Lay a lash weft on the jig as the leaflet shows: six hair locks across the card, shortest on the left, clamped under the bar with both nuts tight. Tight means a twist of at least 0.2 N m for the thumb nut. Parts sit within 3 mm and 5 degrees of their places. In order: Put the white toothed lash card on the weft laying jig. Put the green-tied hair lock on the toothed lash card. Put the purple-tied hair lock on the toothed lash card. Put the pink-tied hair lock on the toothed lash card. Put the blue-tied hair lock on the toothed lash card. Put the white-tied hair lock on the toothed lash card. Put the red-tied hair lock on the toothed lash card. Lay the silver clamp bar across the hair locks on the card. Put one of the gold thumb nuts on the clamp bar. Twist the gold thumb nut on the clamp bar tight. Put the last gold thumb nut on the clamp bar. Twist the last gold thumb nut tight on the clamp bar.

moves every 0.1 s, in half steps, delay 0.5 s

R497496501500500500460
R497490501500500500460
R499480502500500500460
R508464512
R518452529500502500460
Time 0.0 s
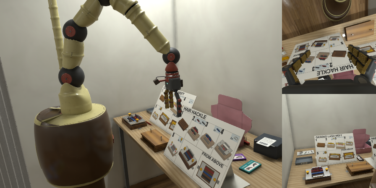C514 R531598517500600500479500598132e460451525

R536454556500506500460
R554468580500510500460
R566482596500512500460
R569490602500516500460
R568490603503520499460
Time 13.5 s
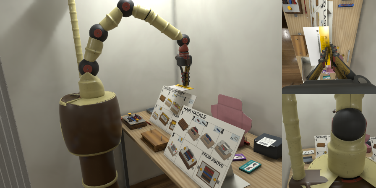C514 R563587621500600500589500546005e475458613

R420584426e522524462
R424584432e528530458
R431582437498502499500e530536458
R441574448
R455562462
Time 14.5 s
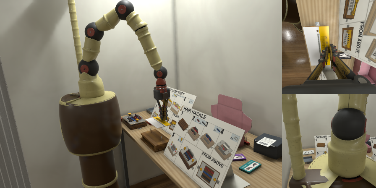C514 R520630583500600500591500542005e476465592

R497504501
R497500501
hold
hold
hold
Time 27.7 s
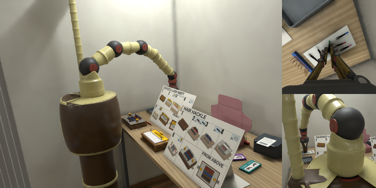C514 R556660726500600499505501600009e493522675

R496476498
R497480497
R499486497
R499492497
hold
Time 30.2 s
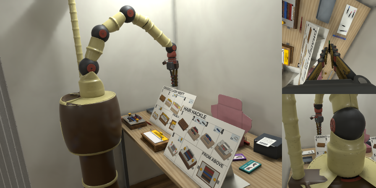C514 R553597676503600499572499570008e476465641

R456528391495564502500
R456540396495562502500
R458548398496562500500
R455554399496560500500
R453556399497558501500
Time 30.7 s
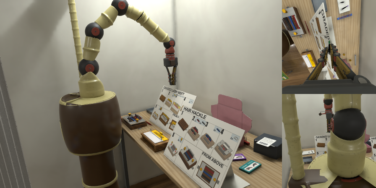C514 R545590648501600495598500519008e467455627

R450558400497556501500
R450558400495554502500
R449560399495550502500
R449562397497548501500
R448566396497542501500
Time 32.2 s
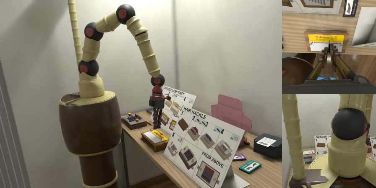C514 R508638570489599496547502412008e477471586

R497506501
hold
hold
hold
hold
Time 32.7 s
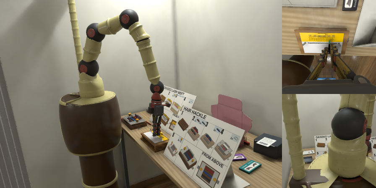C514 R507646567490599495547501412008e481478582

hold
R498498506
hold
hold
R499496502
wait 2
R497502501
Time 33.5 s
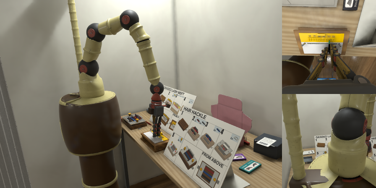C514 R507647567490599495547501412008e482479582

R497506501
R497508501
R499508502
R501504503
R503500503500500500500
hold
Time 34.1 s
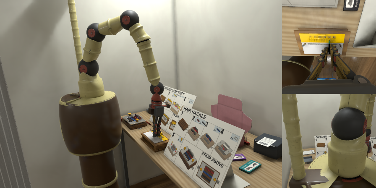C514 R507648568490599495547501412008e482479582

hold
R499498502
hold
R499498502500500500514
R499498502500500500505
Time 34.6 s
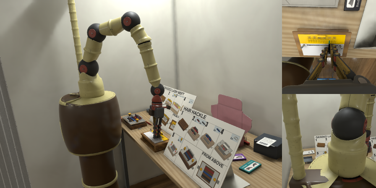C514 R508650568489599495547501412008e484481582

hold
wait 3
R496484500
R497470503
R497456507
R497450518500500500509
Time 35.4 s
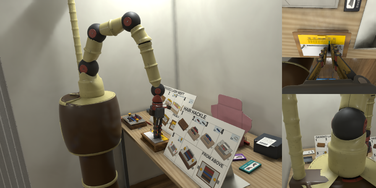C514 R508650568489599496547501412013e484481582

R494452547500496500500
R491460579500490500500
R488466608500480500500
R487468622502470501500
R485474626503458499500
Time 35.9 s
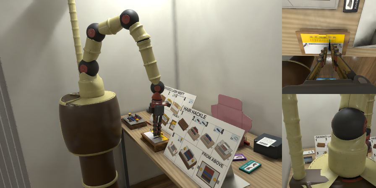C514 R508645569490599495547501412013e481477583

R486480624503450499500
R485480619504444500500
R487480616504440500500
R487482611504436500500
R487484609506434500500
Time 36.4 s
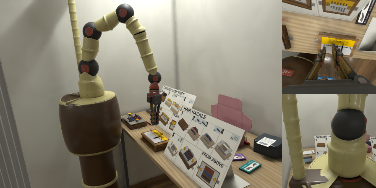C514 R506635591491599493559500419023e475468600

R490484608506432500500
R492484605506430502500
R492484603506428502500
R493486601506428502500
R498488601506426502500
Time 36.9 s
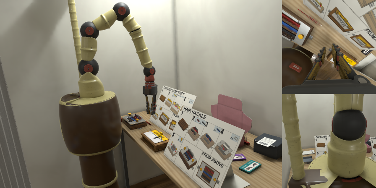C514 R503630623496599490592500460022e468463621

R500490600506426502500
R506492600506426502500
R514494599506426502500
R523498596504426502500
R532502595504428502500
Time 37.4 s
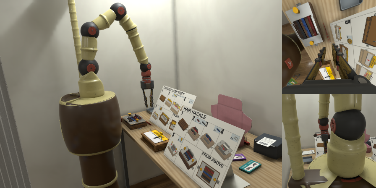C514 R501626651501600492597501524022e462461636

R542506593503428503500
R550510588503428503500
R563514582503430503500
R573518575504432502500
R582524568504436502500
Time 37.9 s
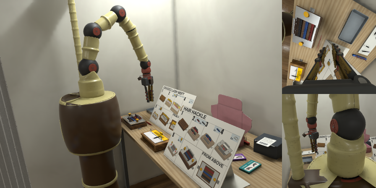C514 R504625679504600496560501580022e461464649

R590530561502438501500
R599536549502444501500
R606538537502448501500
R609544514502456501500
R605550491503464499500
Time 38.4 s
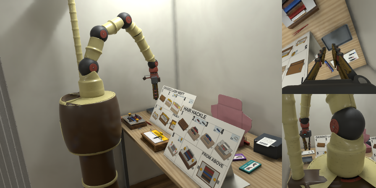C514 R520629702502600499498501600022e470475660

R582552475503476499500
R556548469502486496500
R530540474
R514532482502498496500
R506522490
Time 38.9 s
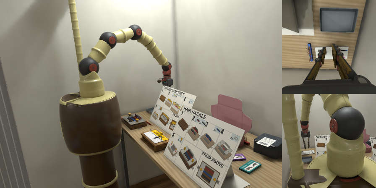C514 R547639715499600499449500586022e486497667

R502518494
R502510496
R500506496
R499500497500500500500
hold
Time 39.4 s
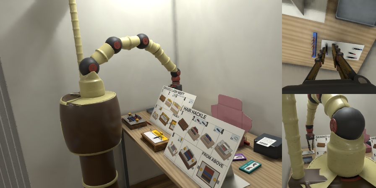C514 R561652710500600500438500578022e495511665

hold
R497496497
hold
R499500493
R500506489500502500500
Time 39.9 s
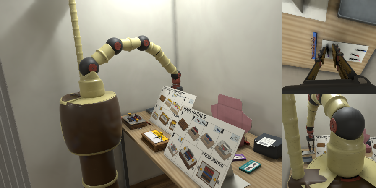C514 R562656709500600500438500578022e496514665

R500512489
R499514493
R497510497
R496504498
hold
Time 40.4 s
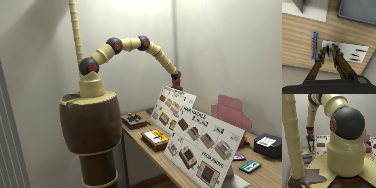C514 R562656708500600500438500579022e496514665

hold
R499498497500500500477
hold
hold
hold
hold
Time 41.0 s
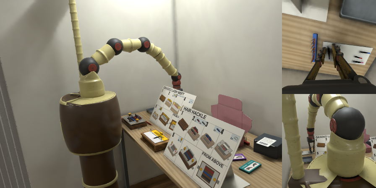C514 R562659708500600500439500579022e497517665

hold
hold
hold
hold
hold
R497492497
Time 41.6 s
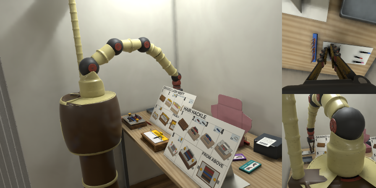C514 R562660708500600500439500579011e497517665

R496484498
R498476499
R500474500
R501478498
R499484497
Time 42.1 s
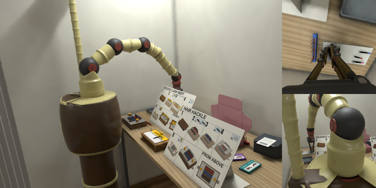C514 R562660707500600500439500579010e497517665

R497490497
hold
hold
hold
hold
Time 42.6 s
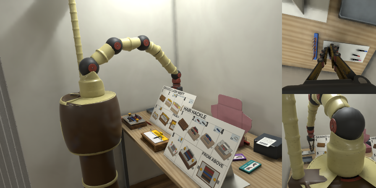C514 R562655708500600500439500579010e497514664

hold
R498494495
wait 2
R499496497
hold
R499494497
R496484500
R491472505
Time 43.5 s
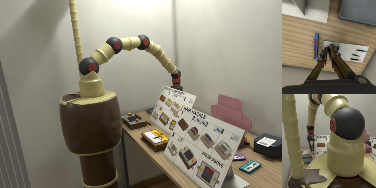C514 R562654707500600500439500579010e496513664

R475458520
R453452530
R422448526
R395448513499502502500
R385450485498504504500
R384454461498506506500
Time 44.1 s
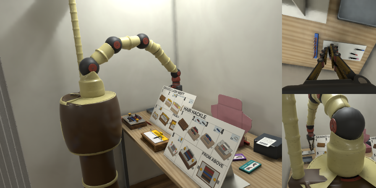C514 R561651708500600500439500579010e495511664

R390458442497506507500
R396462431495506507500
R403466421495506507500
R407468412495506507500
R418472399494508508500
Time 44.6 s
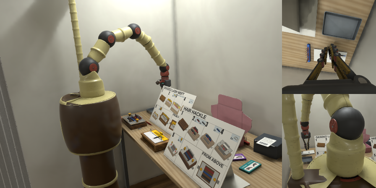C514 R536638711500600499440501580010e482492666

R431476389494508508500
R448484379494508508500
R464488373495508507500
R479494368495508507500
R490498366493508506500
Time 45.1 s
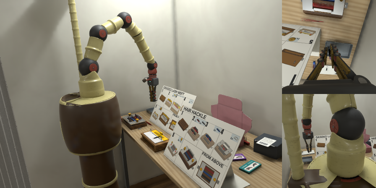C514 R509629691496600497445501583010e469473657

R499504366492508508500
R505506366492508508500
R512506366493508506500
R512508366494508504500
R512510366494508504500
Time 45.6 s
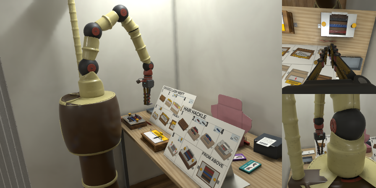C514 R499626659490599495451500587010e465463641

R514510365494506504500
R516510366494506504500
R514512365494506504500
R514514365494504504500
R515516368495502502500
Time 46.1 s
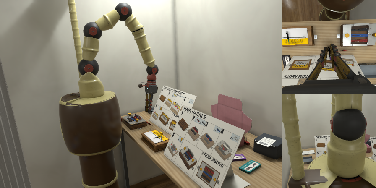C514 R501629624483598492458500591010e472463622

R515520374495502502500
R512524382
R509528404
R507528431
R505528461
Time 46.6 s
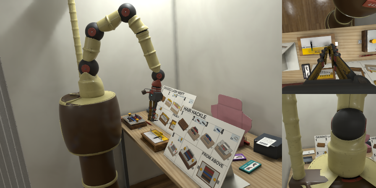C514 R505632589478597492463500593010e478468601

R502526484
R500522494498500499500
R497516497
R496508498
R498504499
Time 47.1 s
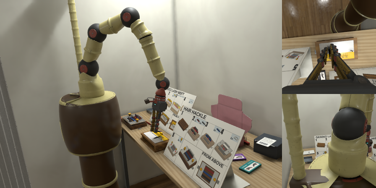C514 R508640564477597491464501593010e483475584

hold
hold
hold
hold
hold
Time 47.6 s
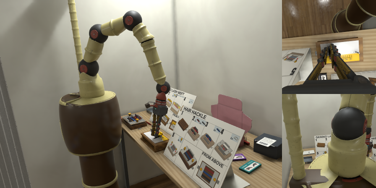C514 R508645562477597490464501593010e486480581

R498498506
hold
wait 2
R497500501
R499506502500498500500
R499508502
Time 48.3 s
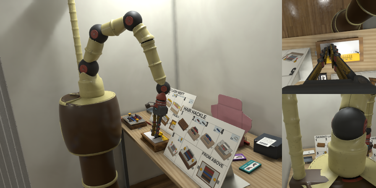C514 R508646562477597490464501593010e486481581

R499506502
R499502502
R501500503
R501498503
hold
R499496502
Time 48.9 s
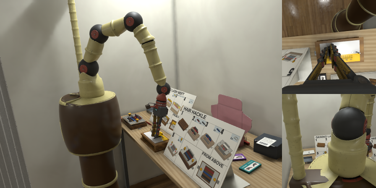C514 R508647563477597490463501593010e487482581

hold
R497496501500500500514
R497496501500500500506
hold
hold
hold
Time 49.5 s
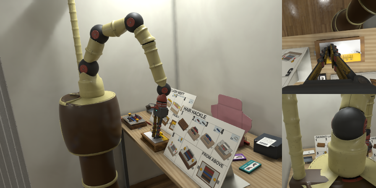C514 R509648563477597490463501593010e488483582

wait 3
R497486501
R498470504
R501454507
R502444516500500500503
R514436540500498500500
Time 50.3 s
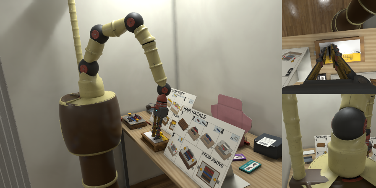C514 R509648563477597490463501593016e488483581

R525432566500496500500
R536428591501492498500
R539428605503488499500
R539430609503484499500
R540432607503480499500
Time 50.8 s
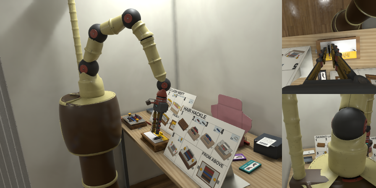C514 R509640564478597490463501593016e484476584

R542432608503476497500
R545432611505474498500
R543434611505472498500
R543436611506468496500
R544438609506466496500
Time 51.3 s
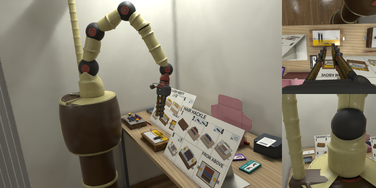C514 R519621588480597488455502589019e477464601

R540440607508464497500
R541444610508462497500
R541450612507462499500
R542460614507462499500
R542472614508460497500
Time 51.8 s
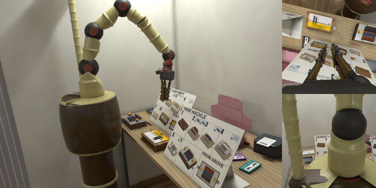C514 R531604617487598485434502575019e470457616

R540486618508460497500
R537500619508462497500
R535516620507462499500
R531532619509462499500
R525548614509462499500
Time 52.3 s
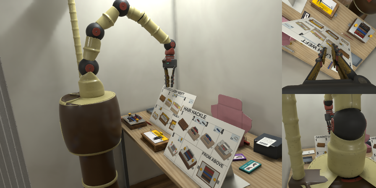C514 R543590648494599487412501547019e469456628

R519562607509464499500
R515572601509466499500
R512580596508468497500
R509586593507470499500
R507592589507472499500
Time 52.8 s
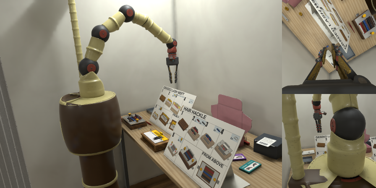C514 R553592681499600491401500513019e476466644

R506598585507476499500
R504602580506480500500
R504604575504484500500
R502600568505488498500
R499586554505492498500
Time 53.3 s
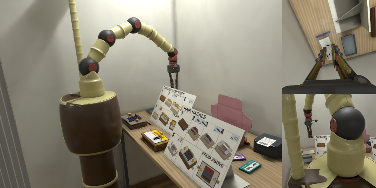C514 R557612709500600496402499482019e485485660

R500568537
R498550521503498499500
R498538510
R500524504
R498516499
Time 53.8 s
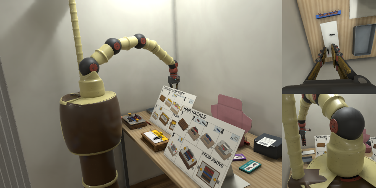C514 R559640731499600498406499465019e490513674

R496510498
R497504497
hold
hold
R497496497
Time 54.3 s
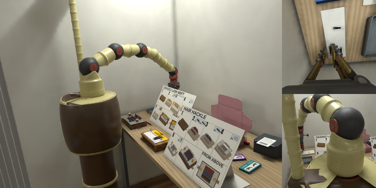C514 R559654738500600499407499463019e492528679

hold
hold
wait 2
R499494493
hold
hold
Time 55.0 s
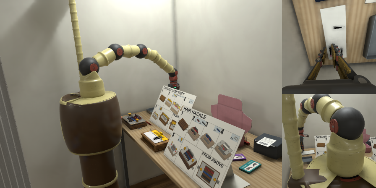C514 R559656738500600500407500463019e492529679

hold
R497502497
R495508496501500498500
R496512494
R497510497
R499508497
R499504497
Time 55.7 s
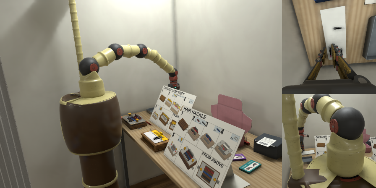C514 R559656738500600500407500463019e492529679

R497500497
hold
R497498497500500500481
hold
hold
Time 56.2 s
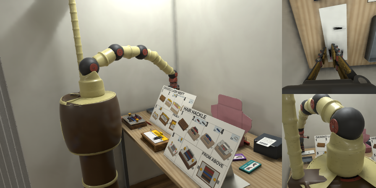C514 R559659737501600500407501463019e492531679

hold
hold
hold
hold
hold
hold
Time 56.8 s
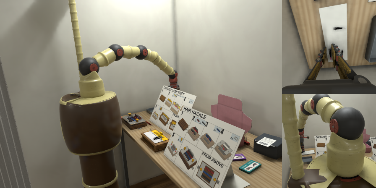C514 R559660737500600500407500463017e492531679

hold
R497492497
R497484497
R497476497
R497472497
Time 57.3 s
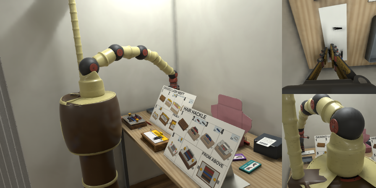C514 R559660737500600500407500463011e492531679

R499476497
R499484497
R499490497
hold
hold
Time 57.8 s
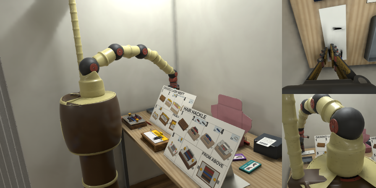C514 R559658737501600500407501463010e492529679

hold
R496484494
R494470489
R494446474500502500500
R491428453
